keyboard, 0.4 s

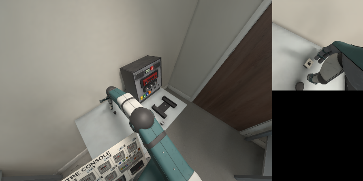R -227 700 460, 3 97 -25, -43 23 87, 46, tips 15 16 124, 21 77 126, 4 77 125. Base. Head 42 48. Camera 790, 0 74 67, 100 0 0

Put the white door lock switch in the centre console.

> a13 f13 w12 i1 q2
